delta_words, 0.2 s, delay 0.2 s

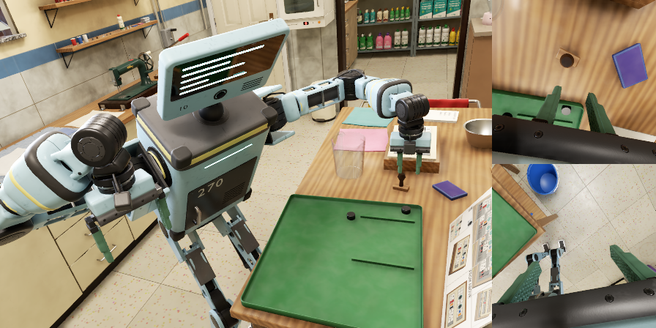R -275 420 540, 0 100 0, -78 0 -63, 110. L 416 651 1007, 1 100 0, 91 -1 -41, 40. Base. Camera 757, -8 48 88, 99 16 0

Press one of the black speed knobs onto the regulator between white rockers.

R right 0 L left 31 down 37 near 66 tipaway 0 B500500500
